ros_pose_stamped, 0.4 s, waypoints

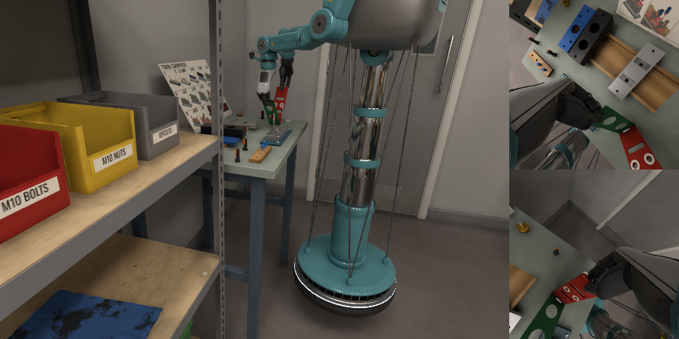R 408 -26 1010, -10 43 -90, 14 -89 -44, 0, tips 16 40 124, 23 52 125, 6 51 125. L 382 141 978, 9 -62 -78, 16 -76 63, 0, tips 15 -42 123, 23 -50 125, 6 -51 124. Base. Camera -327 1280 1210, 52 -77 -37, -82 -57 3
right_pose: {position: {x: 0.4083, y: -0.0258, z: 1.0099}, orientation: {x: -0.971, y: -0.078, z: 0.032, w: 0.222}}
right_gripper: {position: 0.0000}
right_thumb: {thumb_x: 0.0162, thumb_y: 0.0398, thumb_z: 0.1240}
right_index: {index_x: 0.0233, index_y: 0.0521, index_z: 0.1247}
right_middle: {middle_x: 0.0056, middle_y: 0.0506, middle_z: 0.1246}
left_pose: {position: {x: 0.3820, y: 0.1412, z: 0.9783}, orientation: {x: 0.939, y: 0.090, z: 0.018, w: 0.332}}
left_gripper: {position: 0.0000}
left_thumb: {thumb_x: 0.0150, thumb_y: -0.0420, thumb_z: 0.1232}
left_index: {index_x: 0.0234, index_y: -0.0495, index_z: 0.1250}
left_middle: {middle_x: 0.0057, middle_y: -0.0509, middle_z: 0.1242}
base: {forward: 0.0000, left: 0.0000, turn_left: 0.000}

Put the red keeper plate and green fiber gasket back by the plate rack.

right_pose: {position: {x: 0.4083, y: -0.0271, z: 1.0087}, orientation: {x: -0.971, y: -0.078, z: 0.031, w: 0.223}}
right_thumb: {thumb_x: 0.0172, thumb_y: 0.0708, thumb_z: 0.1080}
right_index: {index_x: 0.0195, index_y: 0.0355, index_z: 0.1158}
right_middle: {middle_x: 0.0048, middle_y: 0.0364, middle_z: 0.1156}
left_pose: {position: {x: 0.3815, y: 0.1408, z: 0.9773}, orientation: {x: 0.938, y: 0.090, z: 0.018, w: 0.334}}
left_thumb: {thumb_x: 0.0189, thumb_y: -0.0730, thumb_z: 0.1063}
left_index: {index_x: 0.0178, index_y: -0.0316, index_z: 0.1150}
left_middle: {middle_x: 0.0050, middle_y: -0.0369, middle_z: 0.1155}
base: {forward: 0.0000, left: -0.0001, turn_left: 0.000}
